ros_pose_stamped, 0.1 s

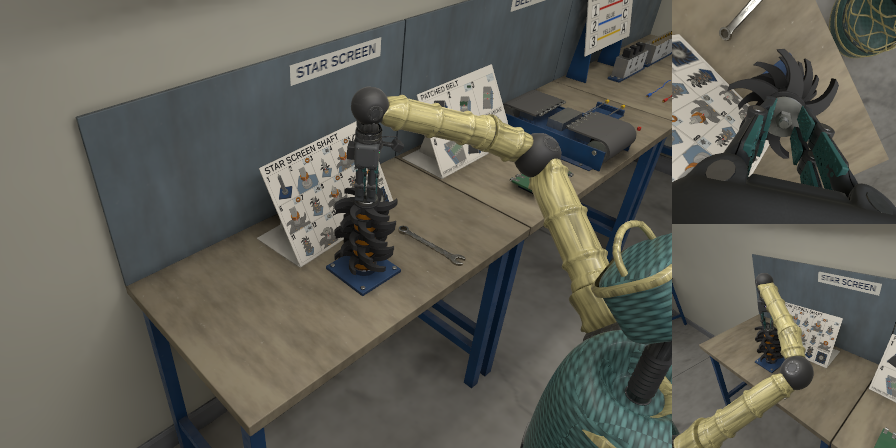R 732 -284 269, 0 0 -100, -33 94 0, 31. Base. Camera 212 806 1062, 39 -70 -60, -87 -49 0
pose: {position: {x: 0.7316, y: -0.2844, z: 0.2692}, orientation: {x: 0.166, y: -0.986, z: -0.001, w: 0.001}}
gripper: {position: 0.0306}
base: {forward: 0.0000, left: 0.0000, turn_left: 0.000}

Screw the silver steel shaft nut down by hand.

pose: {position: {x: 0.7313, y: -0.2841, z: 0.2698}, orientation: {x: 0.175, y: -0.985, z: -0.001, w: 0.000}}
base: {forward: 0.0001, left: 0.0001, turn_left: 0.000}
